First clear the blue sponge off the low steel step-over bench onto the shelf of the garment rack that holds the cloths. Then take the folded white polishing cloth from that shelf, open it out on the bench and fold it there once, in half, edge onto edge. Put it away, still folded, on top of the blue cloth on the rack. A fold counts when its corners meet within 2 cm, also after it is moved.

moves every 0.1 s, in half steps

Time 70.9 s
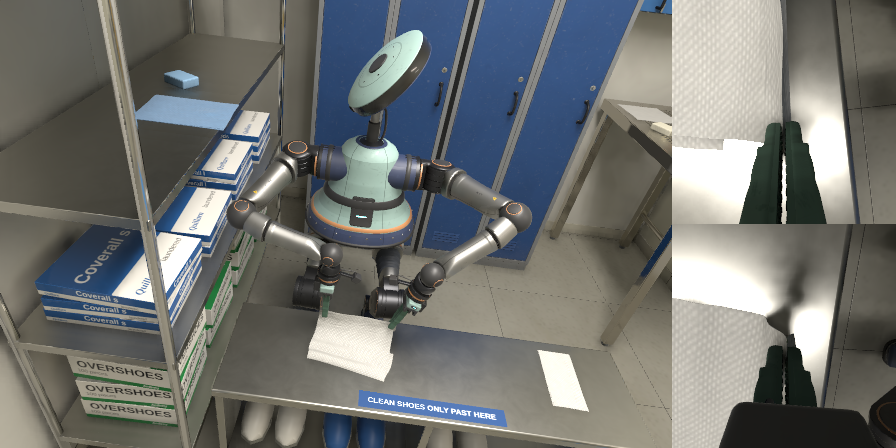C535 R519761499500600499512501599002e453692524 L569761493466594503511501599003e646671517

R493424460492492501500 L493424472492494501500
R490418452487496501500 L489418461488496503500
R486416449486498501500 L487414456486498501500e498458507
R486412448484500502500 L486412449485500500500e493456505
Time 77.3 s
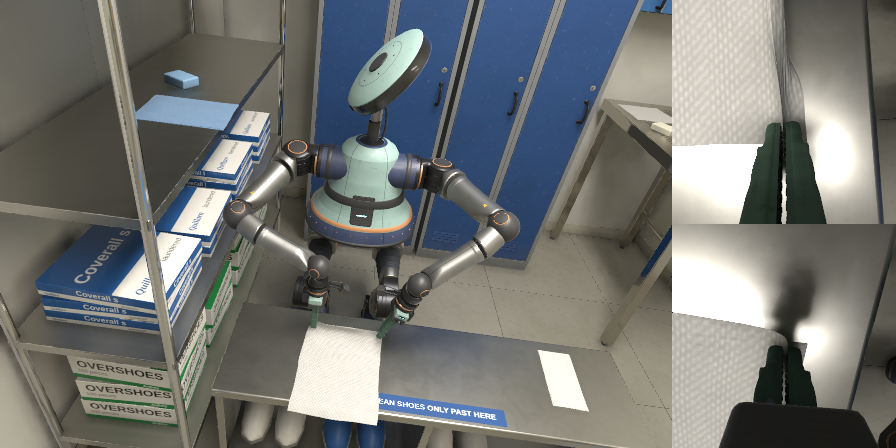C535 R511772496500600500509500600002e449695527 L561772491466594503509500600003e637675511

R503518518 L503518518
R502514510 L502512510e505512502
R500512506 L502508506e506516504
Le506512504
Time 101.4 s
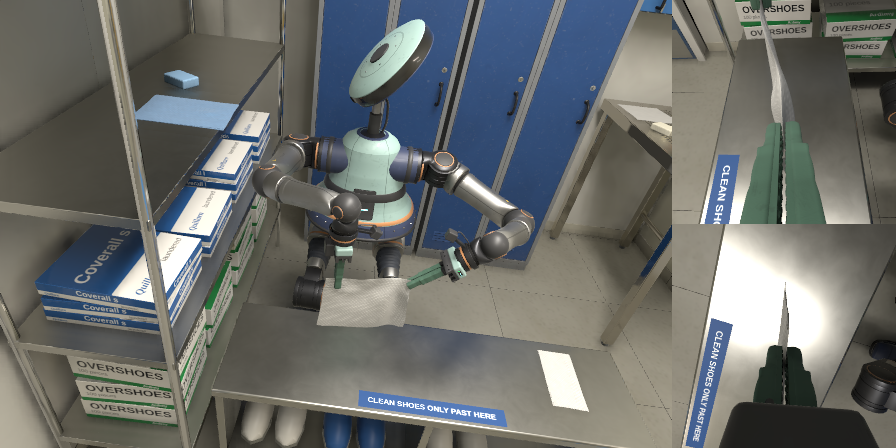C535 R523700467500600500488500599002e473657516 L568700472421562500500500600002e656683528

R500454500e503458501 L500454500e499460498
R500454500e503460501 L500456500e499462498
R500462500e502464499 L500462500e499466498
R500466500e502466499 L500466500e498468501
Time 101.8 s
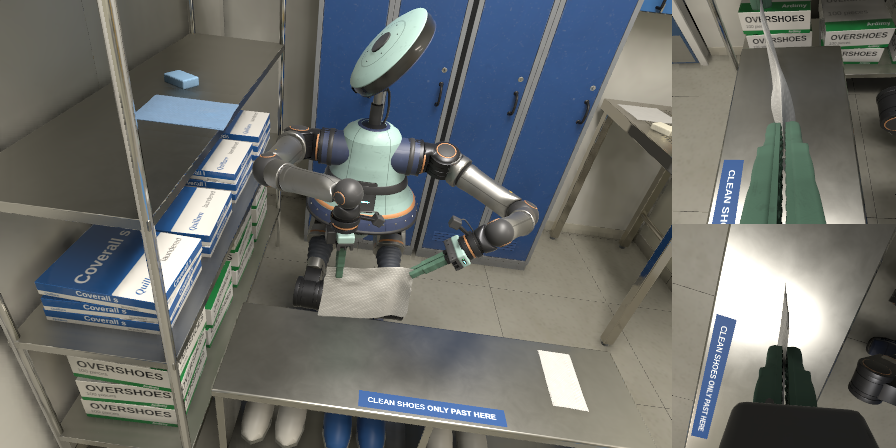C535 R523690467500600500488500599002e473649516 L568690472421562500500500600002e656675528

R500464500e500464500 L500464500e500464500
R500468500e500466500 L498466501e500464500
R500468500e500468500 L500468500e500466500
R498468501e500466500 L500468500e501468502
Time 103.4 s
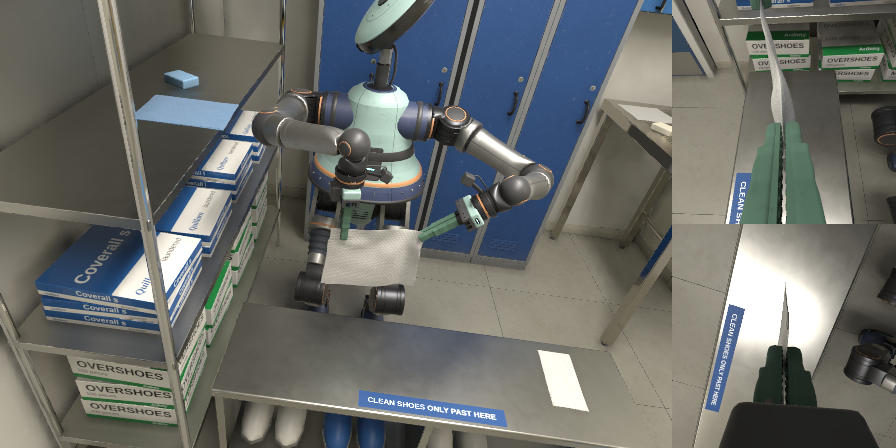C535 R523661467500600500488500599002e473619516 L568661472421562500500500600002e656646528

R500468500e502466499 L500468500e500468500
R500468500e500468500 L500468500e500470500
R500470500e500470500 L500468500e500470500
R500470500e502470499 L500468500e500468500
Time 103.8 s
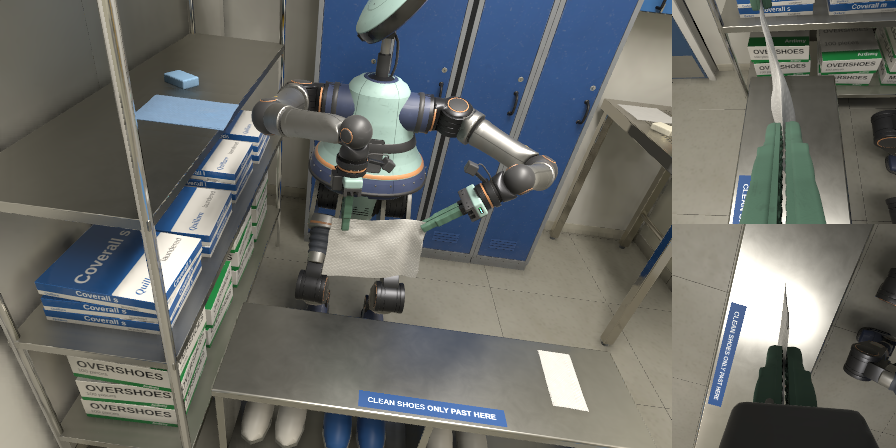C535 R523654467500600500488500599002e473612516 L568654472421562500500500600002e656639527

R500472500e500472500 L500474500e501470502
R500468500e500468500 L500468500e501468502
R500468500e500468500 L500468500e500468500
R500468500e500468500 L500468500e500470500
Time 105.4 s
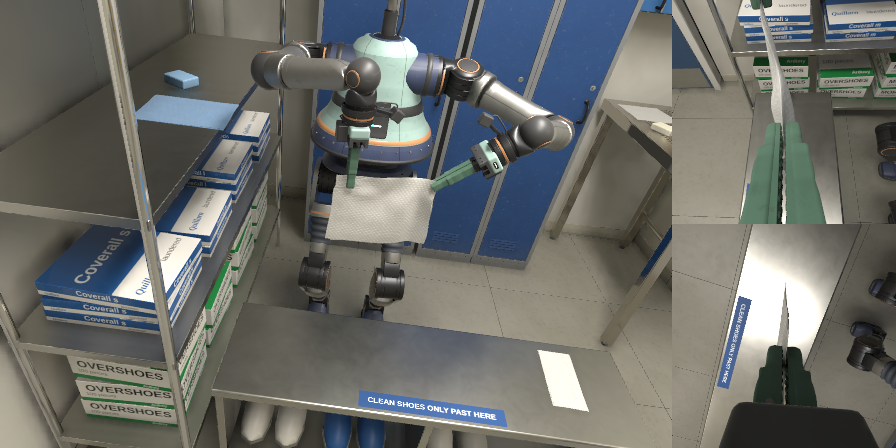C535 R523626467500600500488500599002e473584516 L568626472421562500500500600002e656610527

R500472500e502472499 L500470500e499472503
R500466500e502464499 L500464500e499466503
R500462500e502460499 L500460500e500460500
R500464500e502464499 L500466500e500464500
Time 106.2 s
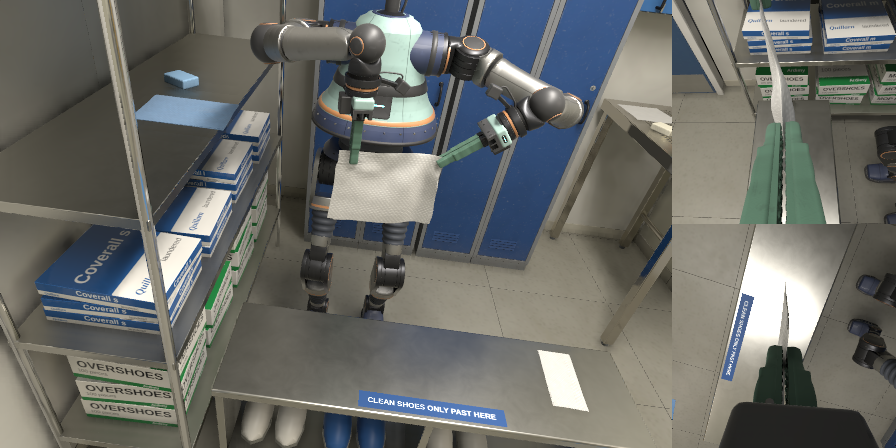C535 R523611467500600500488500599002e473569516 L568611473421562500500500600002e656595528

R500478500e499472498 L500476500e501472502
R500484500e499478498 L500484500e501478502
R500490500e499488498 L500492500e501488502
hold
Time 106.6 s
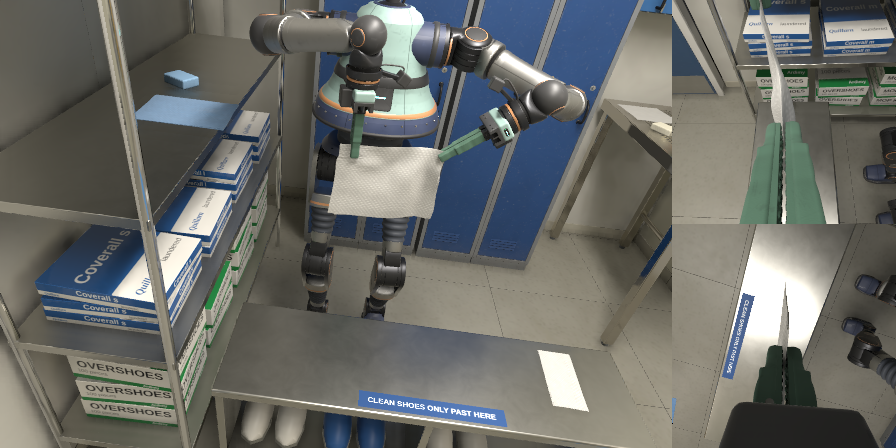C535 R523608467500600500488500599002e473564516 L568608473421562500500500600002e656591528

hold
L500498500
hold
R496496501498502501500 L496496500
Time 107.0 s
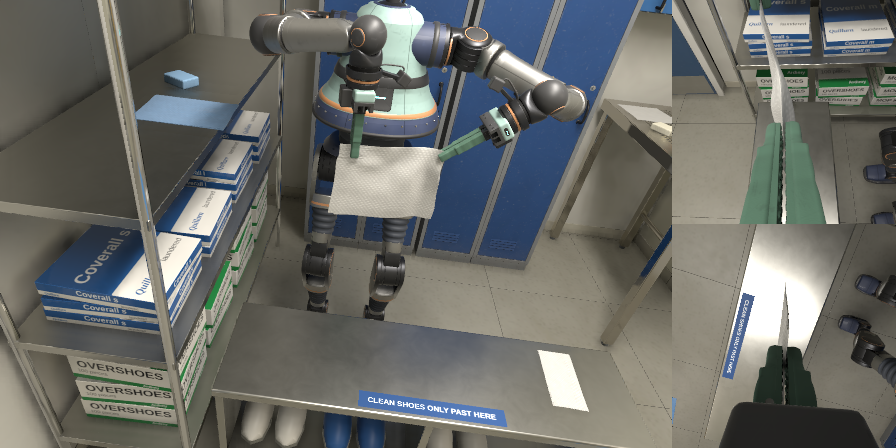C535 R523608467500600500488500599002e473564516 L568608473421562500500500600002e656591528

R489492504496502501500 L490492497501500502500
R473482508487506501500 L474482493500502504500
R454472514478512500500 L456470492499504509500
R443464518474514500500 L442464491499506509500
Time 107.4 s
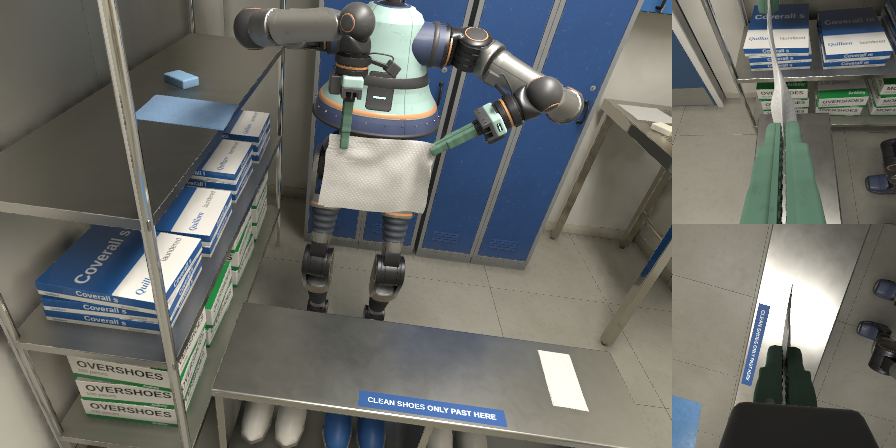C535 R515603469499599487495513599002e464563519 L561603471419558502503500600002e653591524

R437460521474516500500 L439460488500506511500
R438460518471516498500 L437460486500506511500
R436462519470516499500 L435460487501506513500
R429464515470512501500 L427462490501504513500
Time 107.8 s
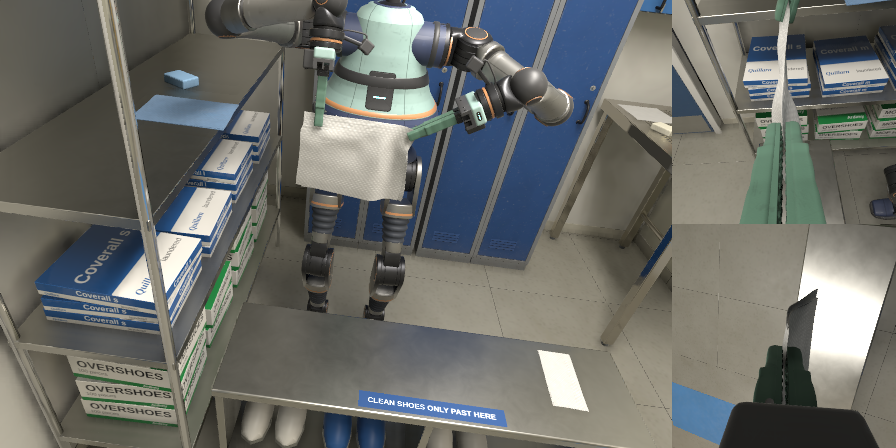C535 R501595473497594465506535594002e446561528 L547595468414551507508500600002e643590516

R423466511471508503500 L420466493501502513500
R415472508471504503500 L413470498501502513500
R407474504471500503500 L407472498501500513500
R405474505471500503500 L405472499501498513500
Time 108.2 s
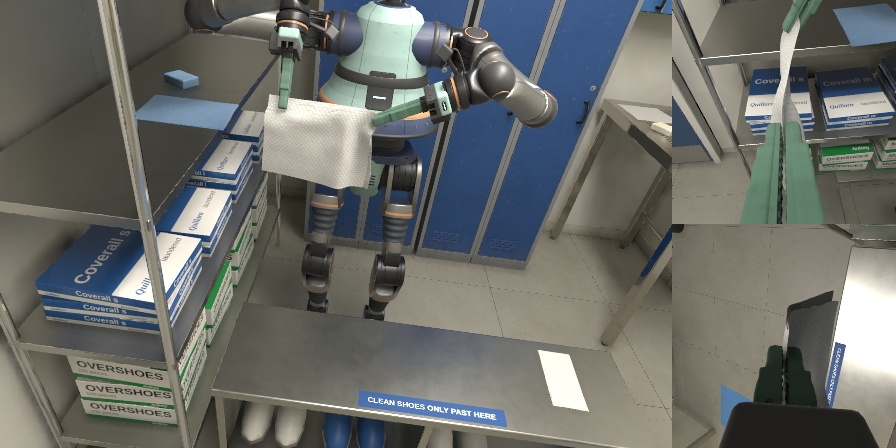C535 R482588475495583445508555583002e430563543 L527588468410543508509500600002e630590510

R407474504471500503500 L407472498501500513500
R409476508472500505500 L408474502501500513500
R408480513474500504500 L409478508501498513500
R411486525475500503500 L414484521501498513500
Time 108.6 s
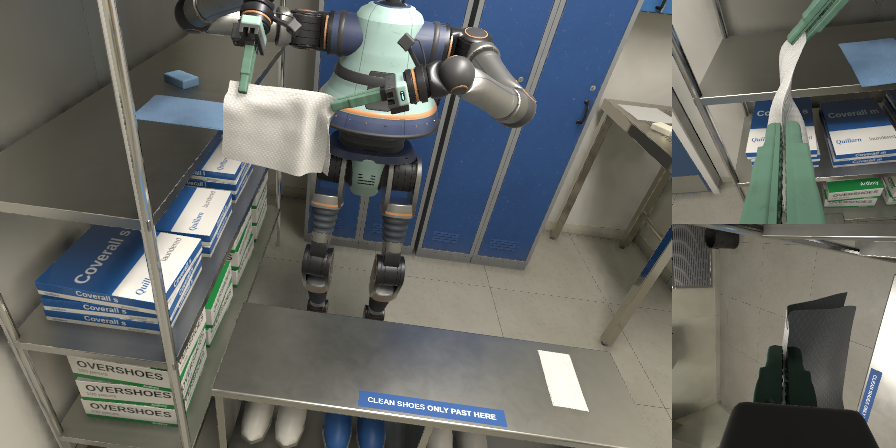C535 R461584477493570429506572569002e418568563 L506583469407535509509500600002e616589505

R414490538479500502500 L418490532500498511500
R417494546481502501500 L419494541500498511500
R418496549481502501500 L419496545500500511500
R417496550482500503500 L420496547500500511500
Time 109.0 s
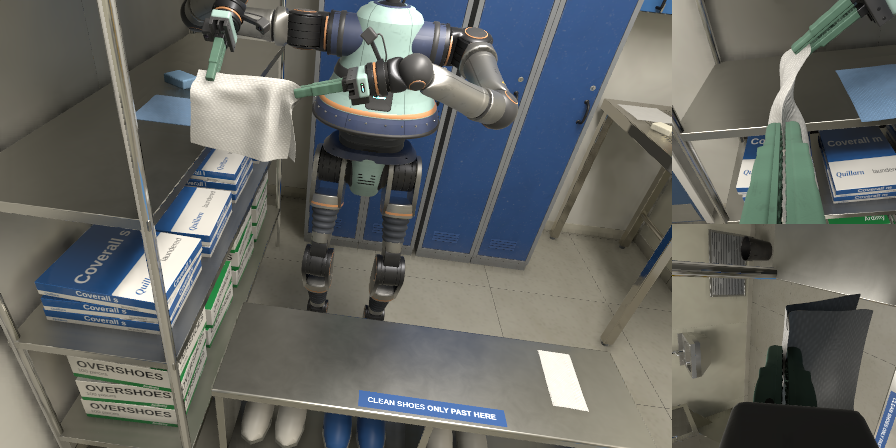C535 R443582487492558419505582558002e414573590 L488581479404527509509500600002e606591505

R417498550484500502500e517520624 L420498547502500510500
R417498550483500500500e528524614 L420498549502498510500e456500502
R419498551486500501500 L425498549501498508500
R421498555490502502500 L426498553500500506500
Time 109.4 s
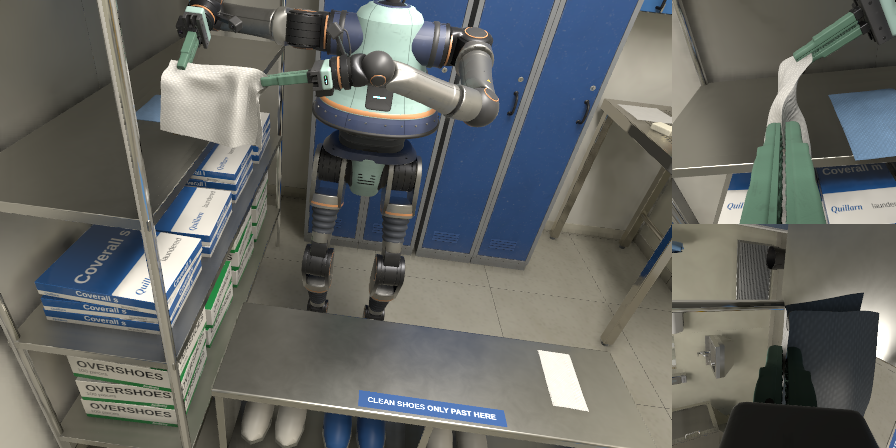C535 R425582498492548412504588547002e419578615 L470581490403521509509500600002e595590505

R423500561494502500500 L428500557500500506500
R425498562496500500500e536526559 L430500558500498506500
R425500562496500500500e534528547 L429500560500498506500
R425502562e528528538 L429500560500498506500
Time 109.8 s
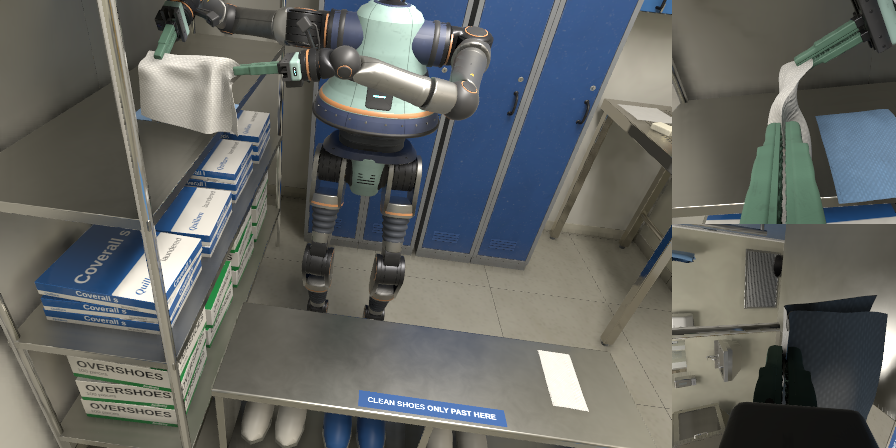C535 R409582512492544411504590544002e427583629 L453581504402517509509500600002e583588507

R424500564498500501500e524528527 L429502560500500506500
R431500555496500501500 L437500553
R441504547 L447502545501498504500
R459506531 L464506529
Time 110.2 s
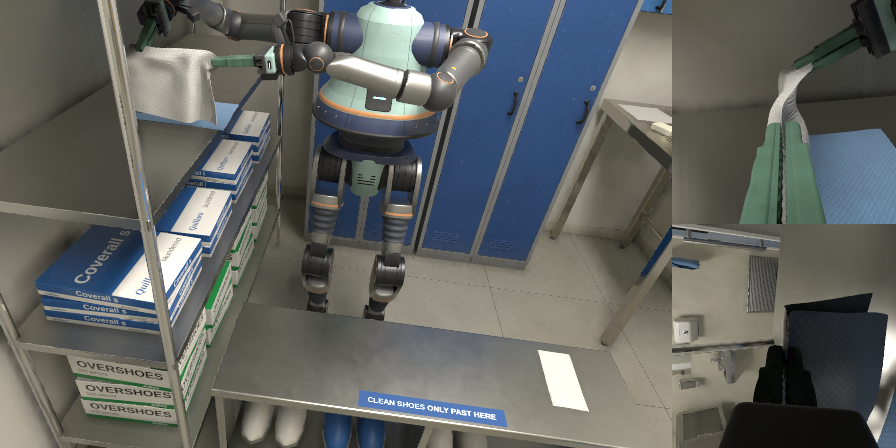C535 R395583524492542410504591542002e432588634 L440581516401514509509500600002e570586512

R478504515 L483504511
R491502504 L496502500
hold
hold
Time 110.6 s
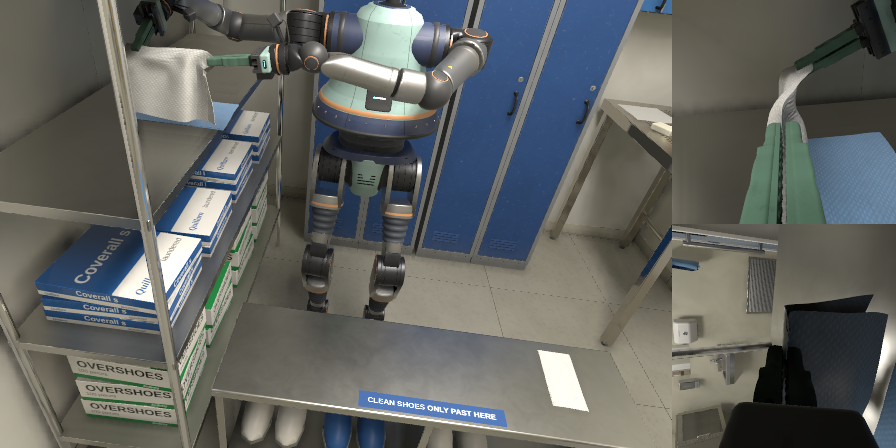C535 R393583525492542410504591542002e432589634 L438582517401514508509500600002e568586513

L505502496500500500500
hold
L504500494
R500500500
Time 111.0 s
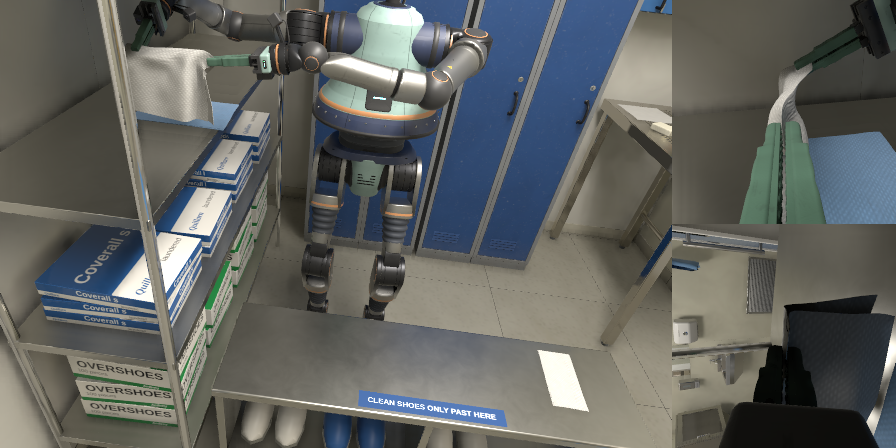C535 R393583525492542410504591542002e432589634 L438582517401514509509500600002e568586513

hold
hold
hold
hold
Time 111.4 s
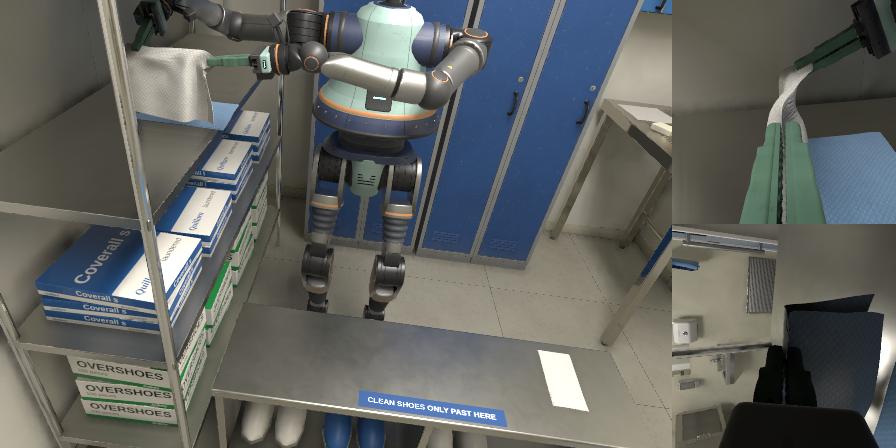C535 R393583525492542410504591542002e432589634 L438582517401514509509500600002e568586513

hold
hold
hold
hold
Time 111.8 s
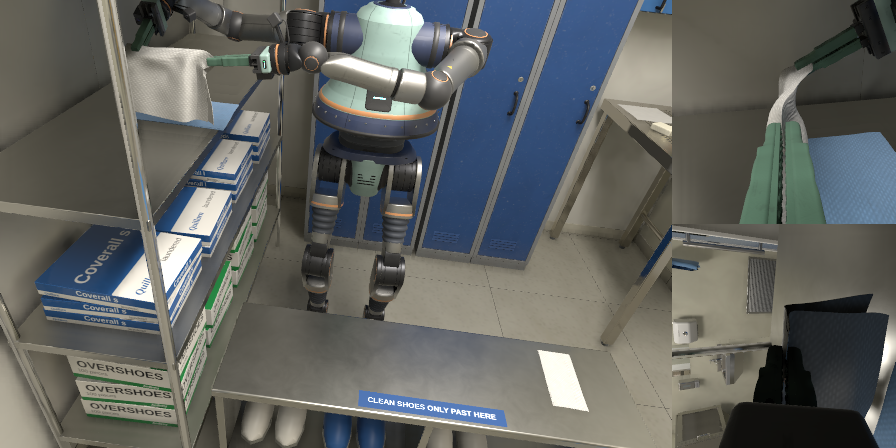C535 R393583525492542410504591542002e432589634 L438582517401514509509500600002e568586513

hold
hold
hold
hold
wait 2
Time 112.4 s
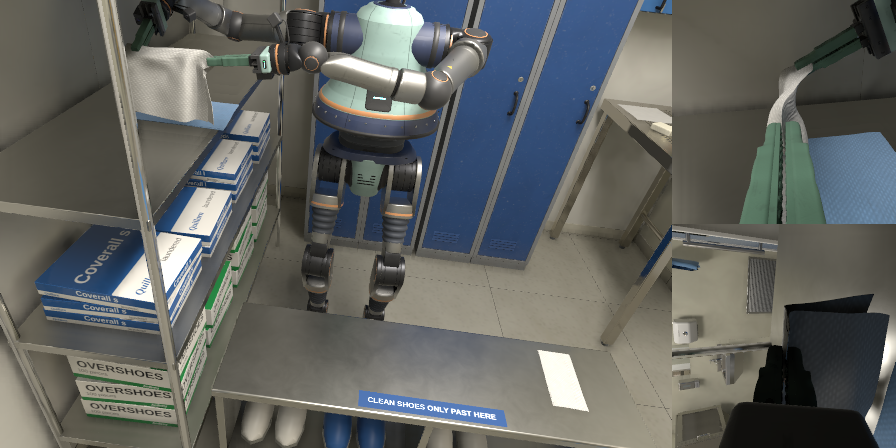C535 R393583525492542410504591542002e432589634 L438582517401514509509500600002e568586513

R500502496 L503504492
R498504490 L503506486
R496510478504500500500 L503512475
R495518470508500499500 L502520467
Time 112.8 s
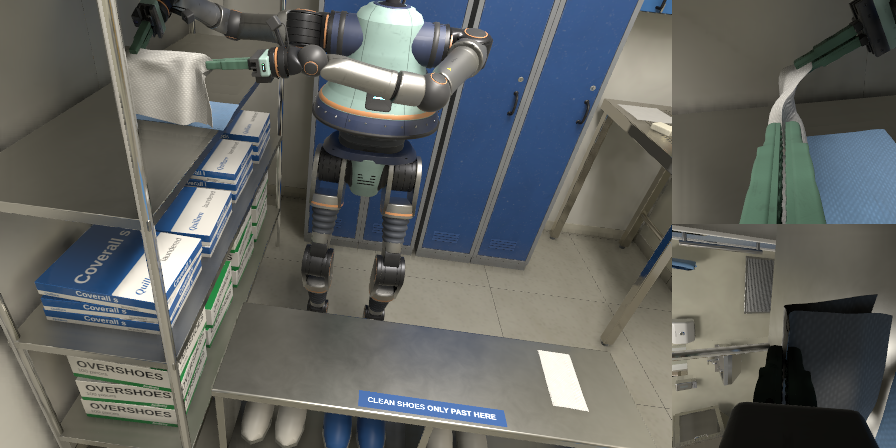C535 R393585522492544411504590544002e431588633 L438584514401514509509500600002e567587513

R496526474508502499500 L501528470
R497532486511502500500 L503532481498500501500
R500530504511500500500 L505530502496500501500
R502526521511500500500 L507528519492498501500
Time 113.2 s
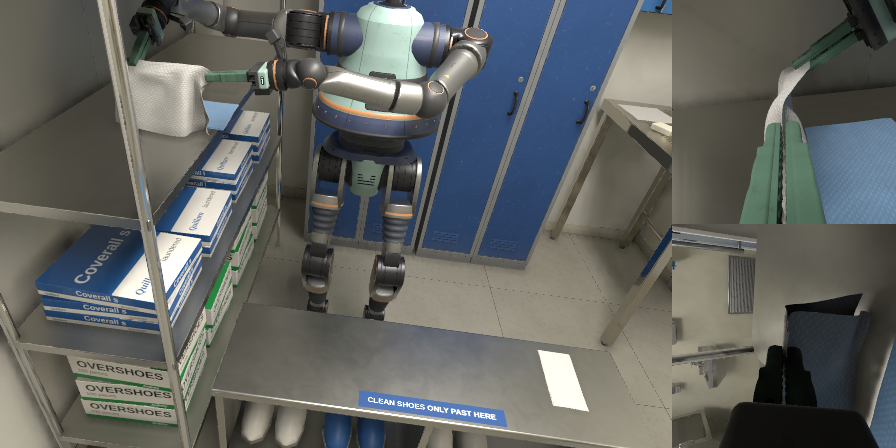C535 R392591521492551414504586550002e429585631 L437590513401514509509502600002e567592515

R503522535510500498500e516510518 L508524531489498500500
R504518543508500499500 L510518541489500500500
R504514548508500499500 L508516548489500500500
R505512550506500500500 L508516548490500502500
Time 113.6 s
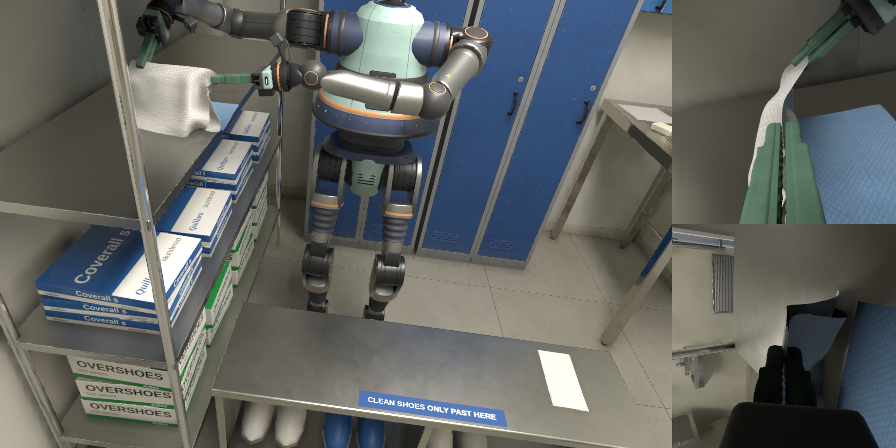C535 R393594530492556417505583555002e433587636 L438594523401514507509511599002e569593514

R505512545506500500500 L509514544490500502500
R505514539506500500500 L508516538490500502500
R502510527506500500500 L506512526492500501500
R501506514 L503506514
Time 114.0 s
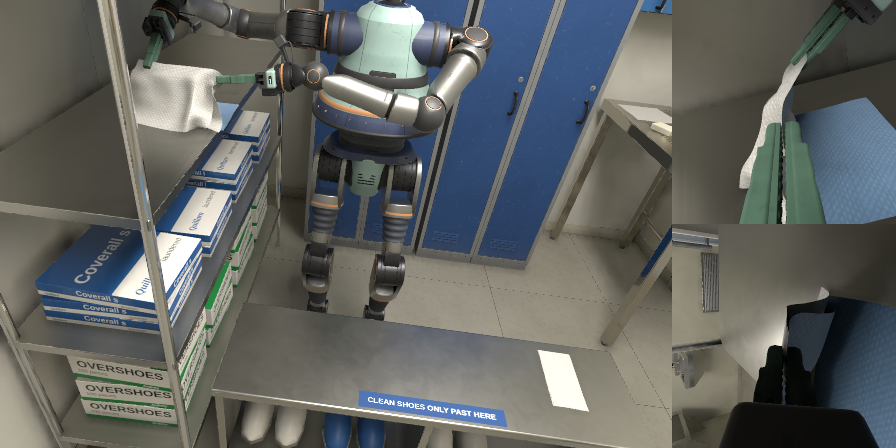C535 R394597538492559419505581558002e438588640 L439596530401514507509517598002e569602517

hold
R500502500 L504502499
hold
hold
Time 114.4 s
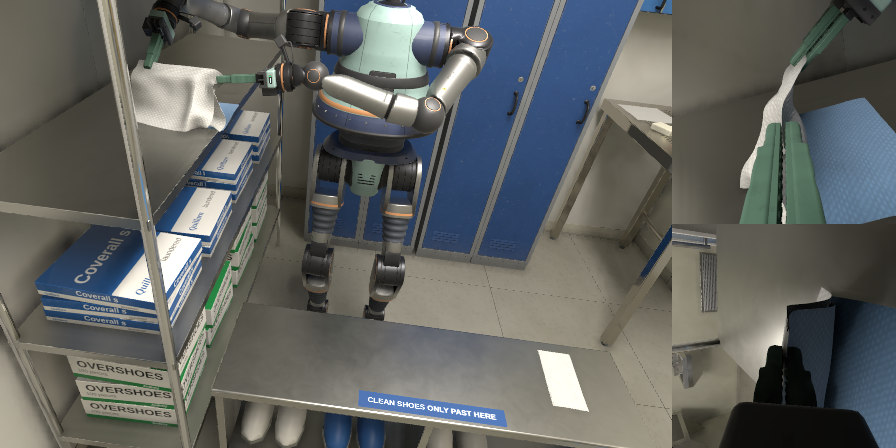C535 R394597538493559419505581558002e438588641 L439596531401514507509517598002e568603518

hold
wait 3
R501498497 L504498494499500498500
R503494492498500501500 L505496491498500494500
R507486484496500501500 L508488482493496488500
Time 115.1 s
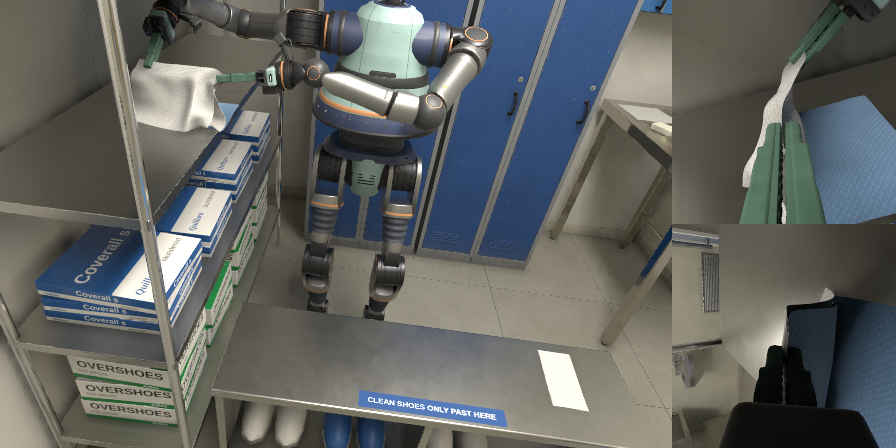C535 R394596537492558419505582558002e438588641 L440595530402517506510518598002e568601517

R509478475494500500500 L511480474491494482500
R512474470490500502500 L513472469489494477500
R513472469490500502500 L513470467486492475500
R511472468492500501500e485506484 L511472468487492477500
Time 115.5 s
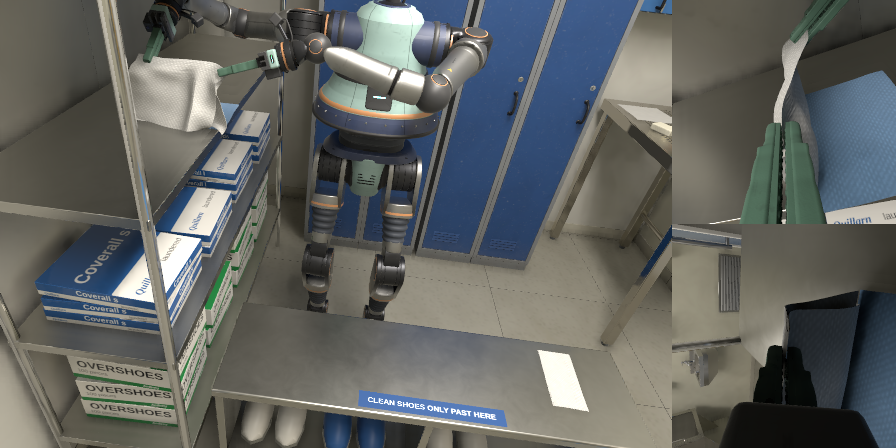C535 R397590531492553415505585552002e436587639 L442590523406534499508526596002e568588513

R508474467492500501500e485506484 L511474468487492477500
R508476465491500499500 L508476467487494477500
R508478467491500499500 L506478467488494481500
R505484470494500500500 L505482470492494484500
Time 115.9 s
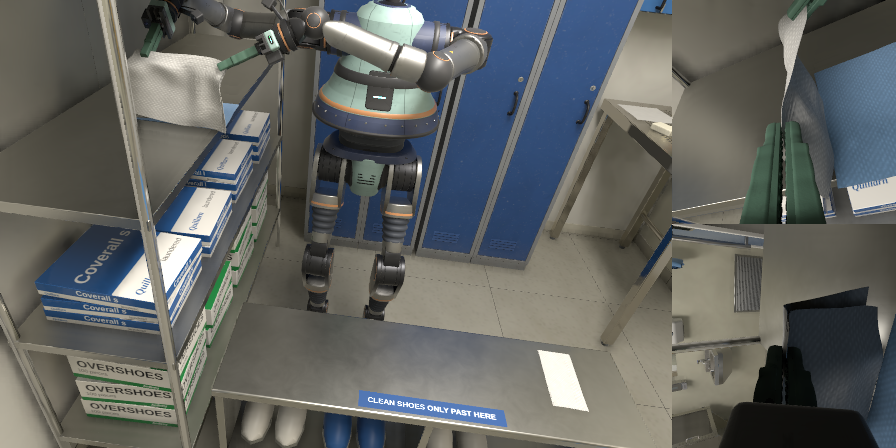C535 R398585524492547412505588547002e433587635 L444585516413548491508533594002e566575513

R504488473496500501500 L504486473495494487500
R502494482496500501500 L501494480499496492500
R502496488 L500496489499498496500
hold
